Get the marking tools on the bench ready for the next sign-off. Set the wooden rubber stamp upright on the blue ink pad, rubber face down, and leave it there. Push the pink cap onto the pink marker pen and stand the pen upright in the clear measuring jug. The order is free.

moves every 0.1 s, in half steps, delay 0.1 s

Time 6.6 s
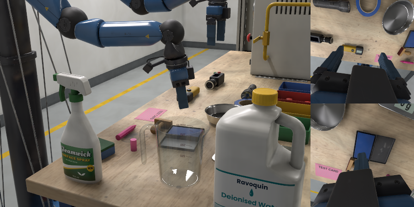C519 R518596528514599505499506400000e434531550 L553558599500600500454500411094e485523634

R474506497522546514540
R475506499523550515538
R473506500523550515500
R473508500523548515500
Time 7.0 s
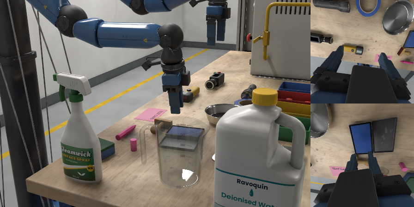C519 R512597527508598518462520410045e434529545 L553558599500600500454500411094e485523634

R473508500523548515500
R474504497522548514500
R474506497522548514500
R475506499523548515500
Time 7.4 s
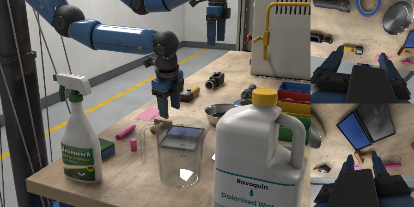C519 R506599526507594533429528435047e431530541 L553558599500600500454500411094e485523634

R477506498523548515500
R479504497523550515500
R479504499523550515500
R479506499522548514500
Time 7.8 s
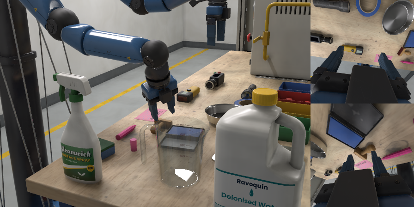C519 R502600526511588546408526472047e427533538 L553558599500600500454500411094e485523634

R479506497522548514500
R479506497522548514500
R479506497520548515500
R479504497521548516500
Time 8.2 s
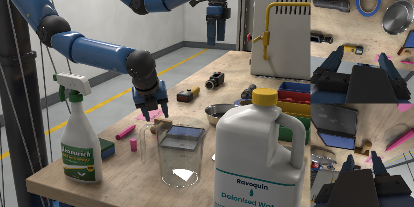C519 R497602525521581555402517512047e419539538 L553558599500600500454500411094e485523634

R480504496520542513500
R483504497518536509500
R487504500513528509500
R490502498510520506500
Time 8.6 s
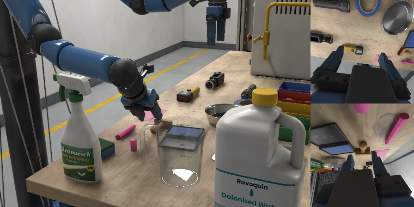C519 R493603525531575558410504543047e412544539 L553558599500600500454500411094e485523634

R496500500505510502500
hold
R500500500500500500500
hold
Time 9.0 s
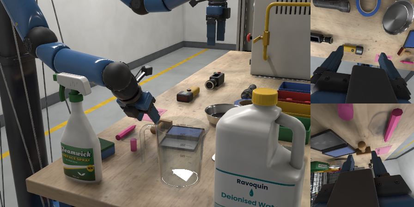C519 R492603524533574558413501549047e411544539 L553558599500600500454500411094e485523634

R501502502
R505514511500502500500
R511530522500504500500
R518544533
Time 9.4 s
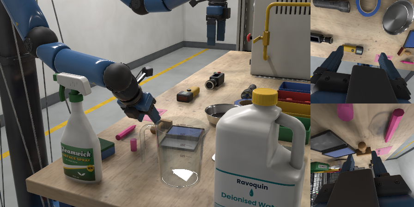C519 R493605526534574558414500550047e411545540 L553558599500600500454500411094e485523634

R523550538498502501500
R519542531
R513528518
R506514508
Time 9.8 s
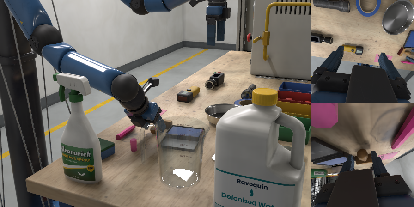C519 R497615533534575557414500551047e416543541 L553558599500600500454500411094e485523634

hold
hold
R498498501500500500460
R501500502500500500460
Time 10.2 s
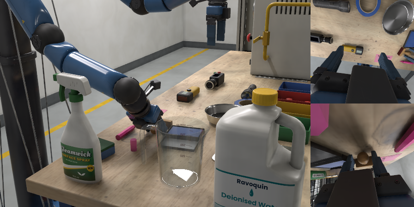C519 R498616534534575557414500551047e416543541 L553558599500600500454500411094e485523634

R501500502500500500460
hold
hold
R500500500500500500463
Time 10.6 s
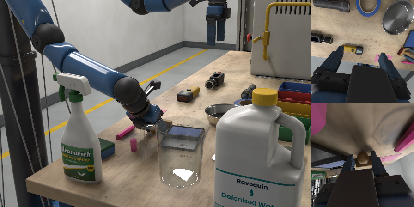C519 R498616534534575557414500551031e416543541 L553558599500600500455500411094e485523634

hold
hold
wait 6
R500496500
R500478500
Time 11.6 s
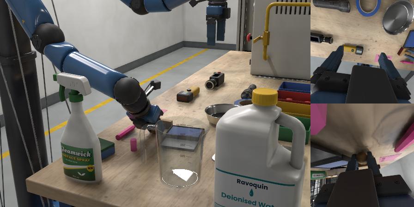C519 R498616534534575557414500551027e416543541 L553558599500600500454500411094e485523634

R498456501
R499440503
R502434504
R502446504
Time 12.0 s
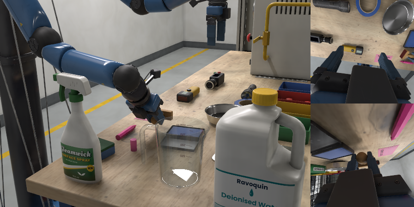C519 R498604534534575557414500552027e412546544 L553558599500600500454500411094e485523634

R501462502
R502480499
hold
L500500500
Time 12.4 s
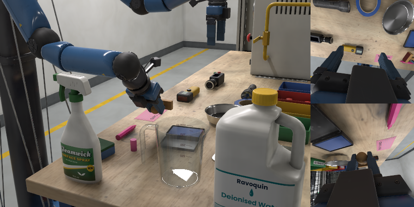C519 R498599534534575557414500551027e412546544 L553558599500600500454500411094e485523634

hold
R498498501499498498500
R500496500494492492500
R504496498490484485500
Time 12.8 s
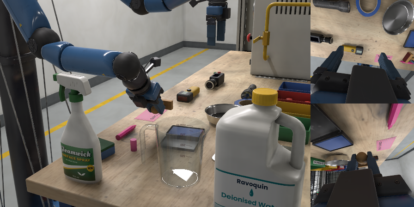C519 R498599534535575556413503549027e412546544 L553558599500600500454500411094e485523634

R508496498485474478500
R511496495481468474500
R513494494477464471500
R513492496475462468500
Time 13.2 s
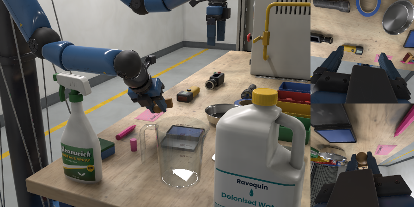C519 R501598533536576554407526525027e412546544 L553558599500600500454500411094e485523634

R512492497475460468500
R512494497475460468500
R513492496477462467500
R514492497478462468500
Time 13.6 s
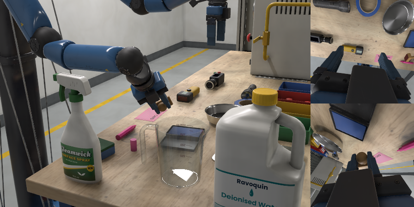C519 R504597532540576551415551490027e413545544 L553558599500600500454500411094e485523634

R513492496476462469500
R513494496475462468500
R512494497475460468500
R513494498476462469500
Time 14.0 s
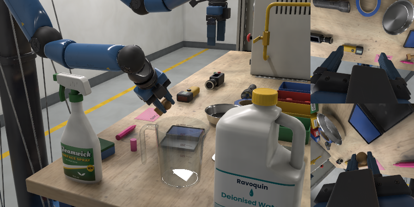C519 R507595531543576549437564456027e414545544 L553558599500600500454500411094e485523634

R514494497476462469500
R513496496475460468500
R513496494477460467500
R511494495477462467500
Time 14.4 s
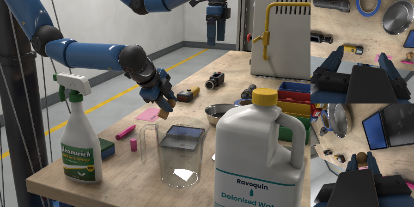C519 R510594530547573549472565430027e415544544 L553558599500600500454500411094e485523634

R512494497475462468500
R514494497475462468500
R515492499475462468500
R511492499476460469500
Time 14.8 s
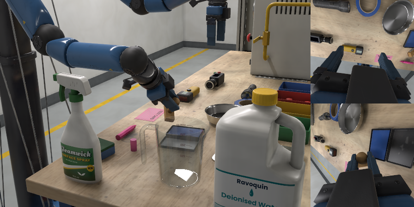C519 R513593530550571550510553416027e416543543 L553558599500600500454500411094e485523634

R513492498476460469500
R513492498475462468500
R513492498475462468500
R512492497478462468500
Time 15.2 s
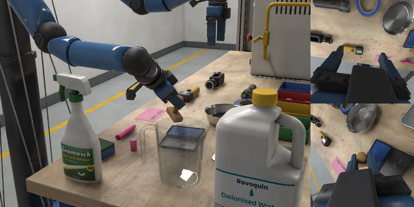C519 R516592530551568552546529416027e418541541 L553558599500600500454500411094e485523634

R509492496480466472500
R507496496482472477500
R506496499487478482500
R504496500489484486500
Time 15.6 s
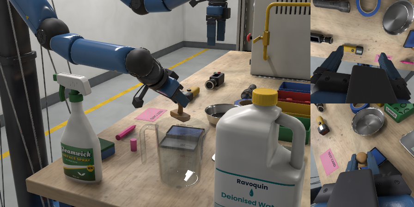C519 R518590529552565555568508427027e421538539 L553558599500600500454500411094e485523634

R502498499494490492500
R500498500
hold
hold
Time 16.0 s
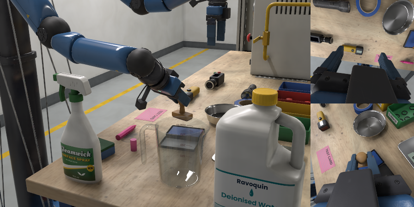C519 R518590529551565556571504430027e422537538 L553558599500600500454500411094e485523634

R500516500
R502532499500498500500
R504538498
R501538497
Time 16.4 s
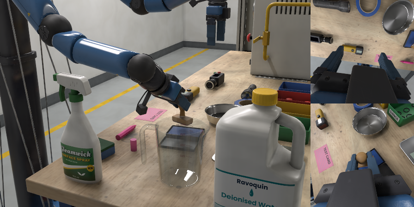C519 R519596529551565556572504431027e424534537 L553558599500600500454500411094e485523634

R499530498
R498520501498500501522
hold
hold
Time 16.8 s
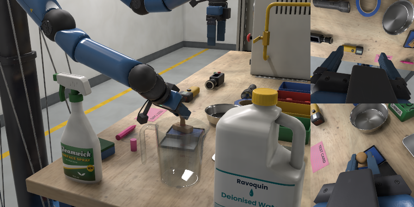C519 R519601529551565556572504431027e426531535 L553558599500600500454500411094e485523634

hold
hold
hold
hold
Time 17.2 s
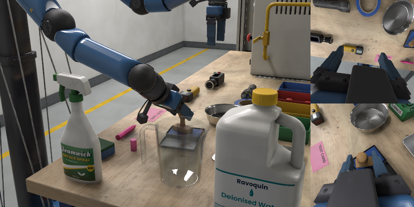C519 R519601529551566556572504431049e426532536 L553558599500600500454500411094e485523634

R500500500
hold
hold
R491488491 L483508484500510500460
R481476480500500500496 L464518467497520499460
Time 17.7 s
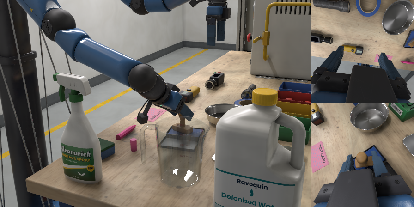C519 R518600528551566556572504431049e425532536 L552559598500600500452500412094e484524633

R465464468501502502500 L443526452497530499460
R449456458499506503500 L428532444497538499500
R433474455493516508506 L422536440495542498500
R423496457489528514500 L422540440495544498467
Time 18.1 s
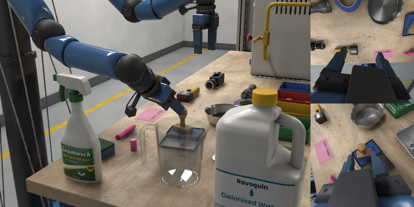C519 R508593519552569551567504426045e414542538 L538566585501600497430499429064e474532630

R420510459489534519500 L424542439496544500500
R417518458487536520500 L424542439496544500500
R414522455485538520500 L425542438495544498500
R413524458485538520500 L427542438495544498500
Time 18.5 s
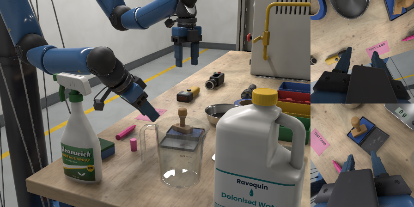C519 R489596509552580529544504410045e399552546 L520576572500600494410498457054e463539627

R423526462489534519500 L424544439496544500500
R441530466490528516500 L420546441497544499500
R470532479492518511500 L421544438495544498500
R494530492496508506500 L424542435495544498500
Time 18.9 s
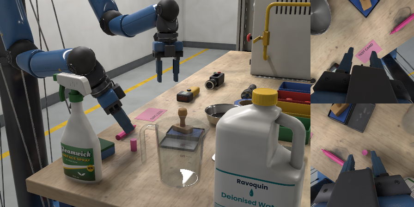C519 R476602502547588512524500403045e391556551 L503586558499600491400498490045e454542624

R504518498 L425542437496544500500
L425540437496544500500
L422540436495542498500
L422540436495542498500
